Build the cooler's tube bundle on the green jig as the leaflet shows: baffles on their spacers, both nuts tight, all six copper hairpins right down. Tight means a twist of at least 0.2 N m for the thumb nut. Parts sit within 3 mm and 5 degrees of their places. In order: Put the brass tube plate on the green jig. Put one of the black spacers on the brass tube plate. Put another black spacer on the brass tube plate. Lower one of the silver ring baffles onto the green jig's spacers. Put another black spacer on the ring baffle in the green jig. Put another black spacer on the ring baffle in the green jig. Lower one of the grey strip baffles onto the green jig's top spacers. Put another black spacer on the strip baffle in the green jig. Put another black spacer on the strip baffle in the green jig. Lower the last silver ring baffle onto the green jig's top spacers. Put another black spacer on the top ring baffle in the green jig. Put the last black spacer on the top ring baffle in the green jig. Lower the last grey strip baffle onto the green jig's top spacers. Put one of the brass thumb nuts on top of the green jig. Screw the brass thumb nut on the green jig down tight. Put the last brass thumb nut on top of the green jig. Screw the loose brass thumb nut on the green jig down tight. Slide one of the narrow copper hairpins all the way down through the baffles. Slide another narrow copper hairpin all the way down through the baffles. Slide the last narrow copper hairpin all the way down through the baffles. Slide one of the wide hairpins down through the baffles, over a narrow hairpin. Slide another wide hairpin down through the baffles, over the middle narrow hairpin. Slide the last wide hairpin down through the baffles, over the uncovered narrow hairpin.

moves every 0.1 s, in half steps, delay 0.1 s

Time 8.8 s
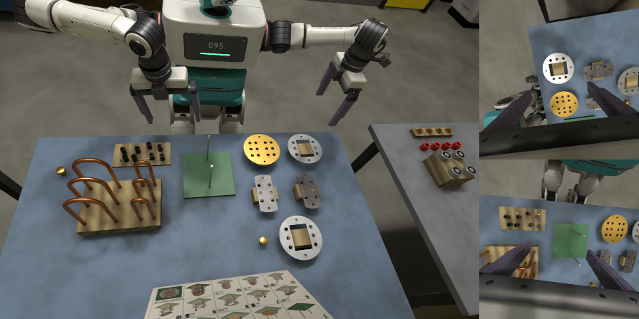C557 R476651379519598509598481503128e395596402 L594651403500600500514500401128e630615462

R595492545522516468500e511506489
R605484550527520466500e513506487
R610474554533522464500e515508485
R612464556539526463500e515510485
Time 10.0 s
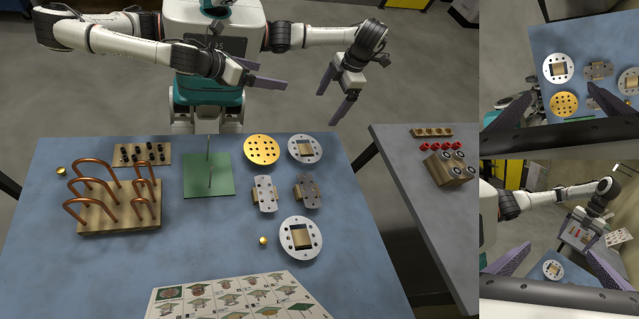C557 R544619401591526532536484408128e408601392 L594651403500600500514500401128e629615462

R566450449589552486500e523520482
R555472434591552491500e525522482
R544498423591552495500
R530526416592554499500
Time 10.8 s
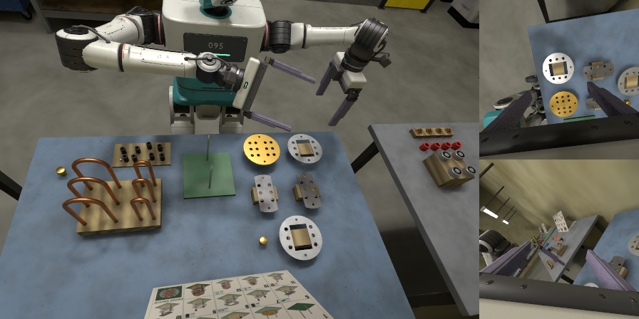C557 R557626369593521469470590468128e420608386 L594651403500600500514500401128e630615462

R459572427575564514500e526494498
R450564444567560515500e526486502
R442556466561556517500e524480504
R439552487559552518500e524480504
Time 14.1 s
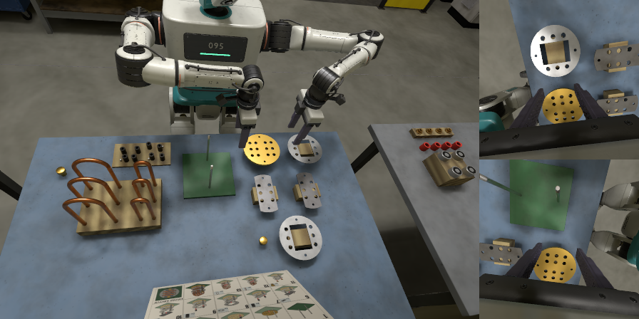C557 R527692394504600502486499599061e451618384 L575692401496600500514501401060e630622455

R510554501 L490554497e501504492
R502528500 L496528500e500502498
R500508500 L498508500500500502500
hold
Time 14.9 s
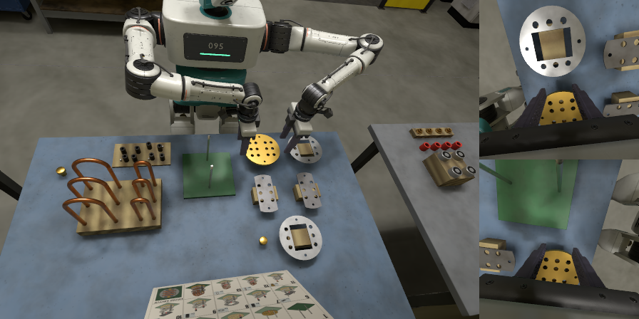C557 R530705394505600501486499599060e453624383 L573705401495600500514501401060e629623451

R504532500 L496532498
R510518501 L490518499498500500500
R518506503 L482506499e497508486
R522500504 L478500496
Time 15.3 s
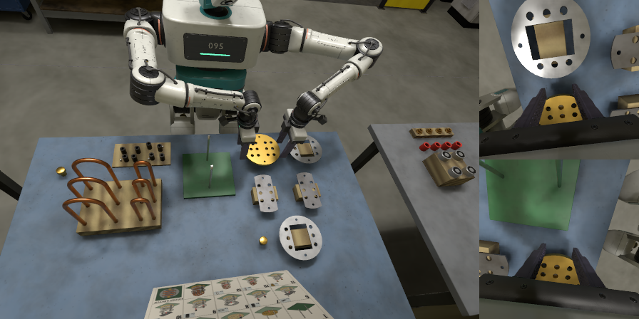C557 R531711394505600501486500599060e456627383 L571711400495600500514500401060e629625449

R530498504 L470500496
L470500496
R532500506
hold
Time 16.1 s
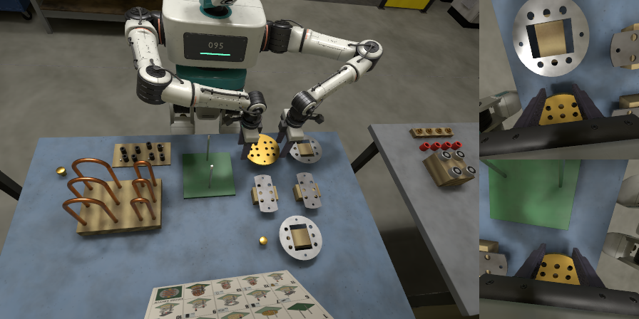C557 R531710394500600500485500599061e458626384 L571709400500600501514501401060e627623445

R503422482 L442426470
R494420473 L433422461497500512500
R488422469 L427424457e469456454
R482424467 L421428456e465454453
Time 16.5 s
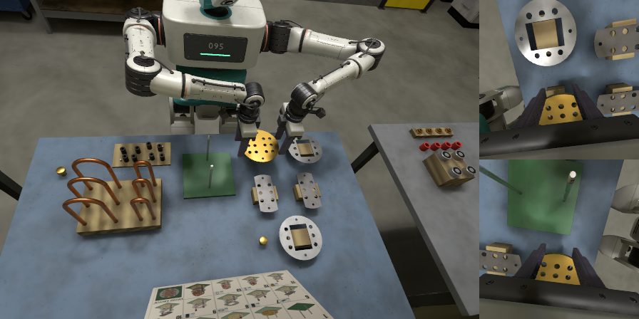C557 R524696388500600500485500599061e449617383 L564695394500600501514501401060e622616437

R478428466 L417430456
R472432468 L413434456
R468436468 L407438457
R464442467 L403444457
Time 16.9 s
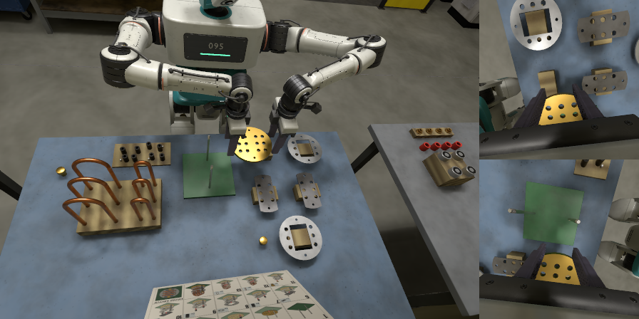C557 R512683379500600500485500599061e436613383 L552683385500600502514502401061e612608425

R460448467e435484507 L399450456e443468454
R456456471e433488509 L395458460e437470453
R452464474e429496511 L390466464e435478455
R449476478e429504513 L388478468e433486455
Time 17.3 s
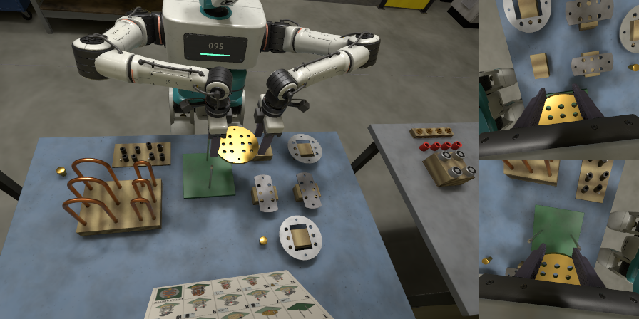C557 R497675371500600500485500599061e421610385 L537675377501600502514502401061e598602415

R451488482e433508513 L390488474e437492461
R465494489 L405494479
R482496497 L421496486
R506494502 L444494494
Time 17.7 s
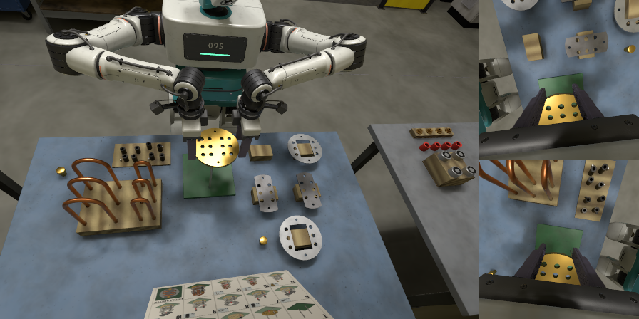C557 R482675367500600500485500599061e409612388 L521675373501600502514501401061e586601407

hold
R530488506
hold
hold
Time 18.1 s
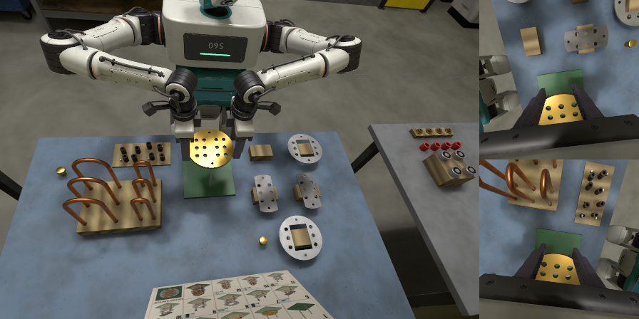C557 R480676367500600500485500599061e408613388 L519676372500600501513501401061e585601407

R530492506499500486500 L468490498493498512500
R529496508 L470494498491498509500
R529500508499500486500 L470498498
R530502506 L470500498
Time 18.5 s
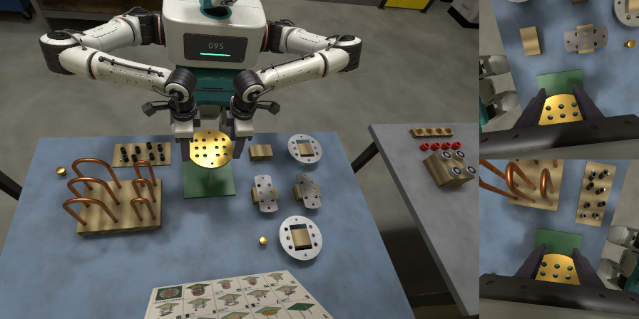C557 R480677367501600499485501599061e407613388 L519676373501600499514499401061e585601407

R530504506 L470502498
R529502508 L470502498
R529496508 L468498498
hold
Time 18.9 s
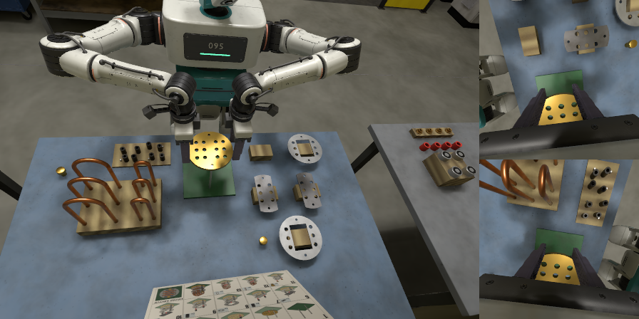C557 R480680367501600499485501599061e407615388 L519679373501600499514499401061e585602406

hold
L470488496
R532488506
R534490504503502490500 L472494494499500516500
R536492505504502494500 L474500494501500520500
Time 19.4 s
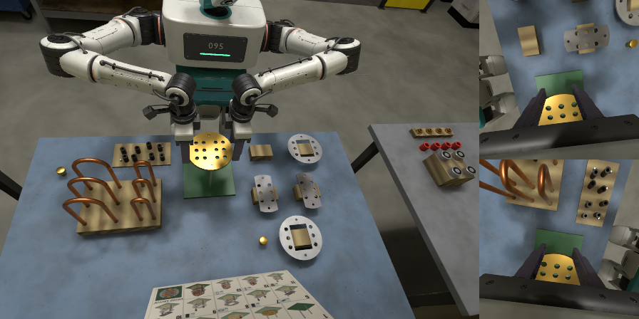C557 R480680367500600500485500599061e408615387 L519680373501600500513500401061e586603406

R536496503 L474500494
R534500502503500488500 L474500494497498514500
R534504502 L474502494497498512500
R534504502 L474502494
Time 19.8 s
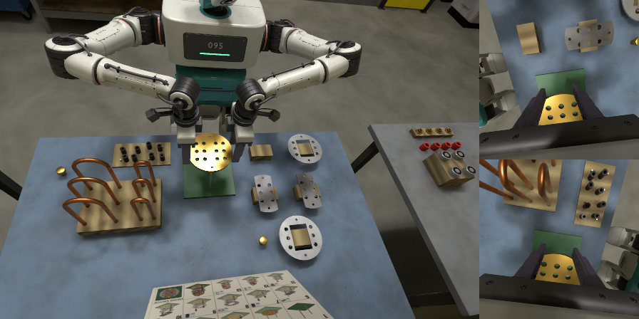C557 R480682367497600502485498599061e410615387 L519683373497600502514502401061e587605406

R534502504497502484500 L472498494495498510500
R532502504 L472496496493498508500
R532500504497500482500 L470494496493498508500
R532498506497500482500 L470492496493498508500
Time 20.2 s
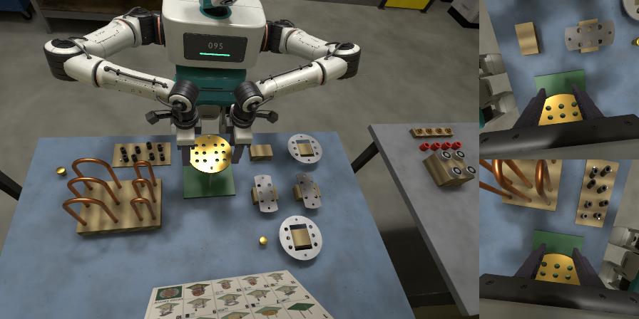C557 R480684367499600500485499599061e408617387 L519684373500600500514500401061e586605406

R530494506497500484500
L470488496495500510500
hold
L470488498
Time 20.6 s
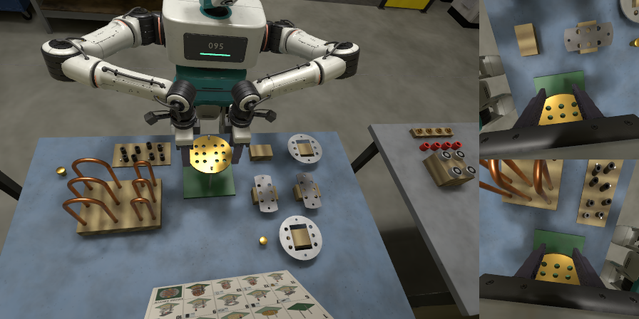C557 R480685367501600499486501599061e406618387 L519685373502600499513499401061e585605405

R532490506 L470492498
R532508506e500504500 L470510498e502502500
R530530506e500512498 L470530498e500510496
R530542506 L468542498
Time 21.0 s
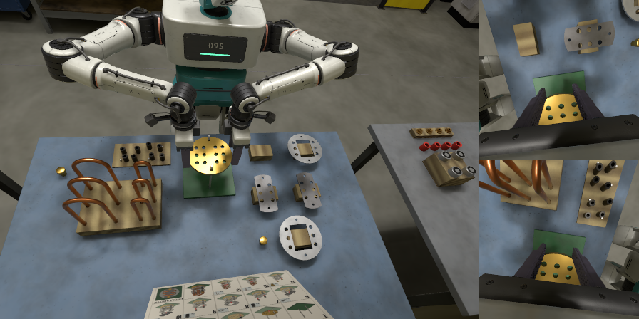C557 R480690367501600499485501599061e407619387 L519689373501600499514499401061e585606405

R530546506 L470546496
R530548506 L470548498495498514500
R530546506499500488500 L470548498
R532546506 L470548496e495526490
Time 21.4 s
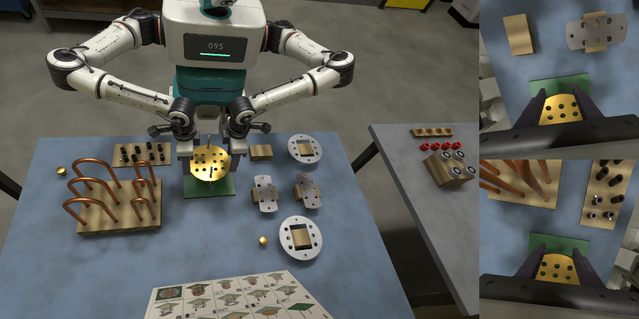C557 R480702367501600499485502599061e407625386 L519702373501600498514498401061e585612402

R532546506 L470546496e491524489
R530544506 L468544496e497526492
R530540506 L468540496e495526492
R532528506 L470528496
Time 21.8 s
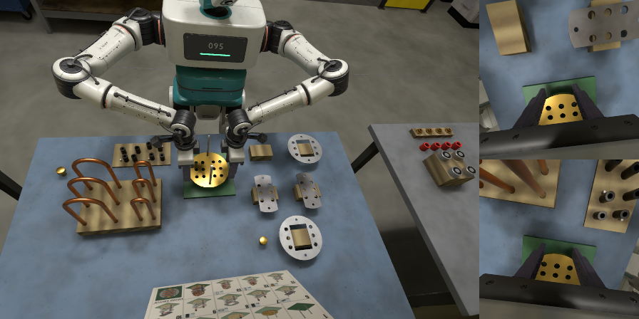C557 R480715367501600498485502599061e408631385 L519714373501600498514498401061e583618400

R530516506 L472514496
R520500503 L480500499
R508490503 L490490499
R496490502 L502486500
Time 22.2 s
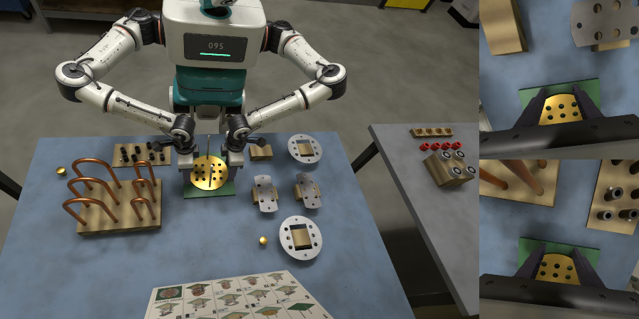C557 R480717367503600498485502599061e406633386 L519717373498600498514498401060e584619400

R488488499 L512486503
R488492497 L514492503
hold
hold
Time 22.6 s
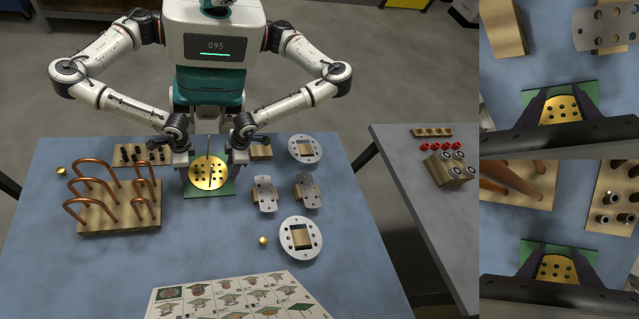C557 R478716367506600498485502599060e403632387 L521716373496600497514497401060e588619402

R500500502
R498498502500500500466 L502496502
R490484505 L514480507
R479468514500500502500e479476511 L531464516
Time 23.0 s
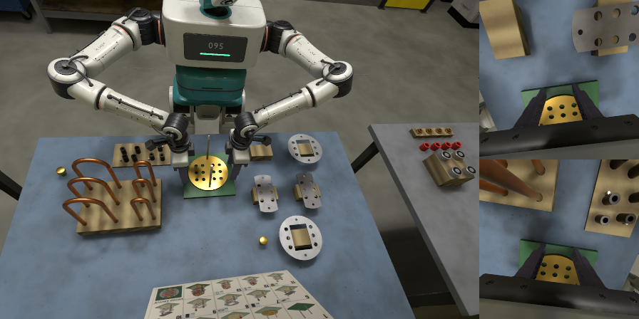C557 R477715367506600498485502599059e402632388 L522714374496600497515498401060e590618403

R458462531502500504500e464470519 L558460534500500498500
R435466545502500506500 L582466552
R424472551502502506500 L598476561502500498500e587482575
R426478551502502506500 L602482564502500498477e584490584
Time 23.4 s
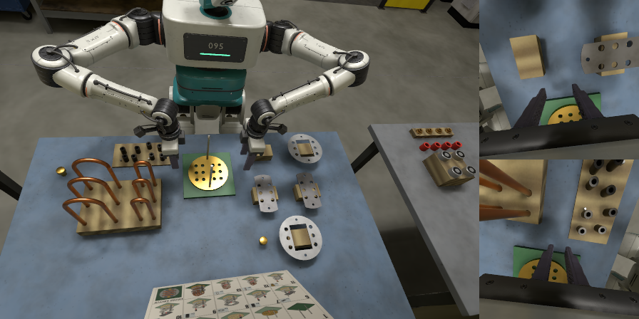C557 R464707376503600499486502599026e391627394 L539706384496600497515497401060e605613416

R441486542504500506500 L604486562e583504596
R456492531 L604492564504500496500e581516604
R477496516 L606494564e570528611
L604494564e565550625
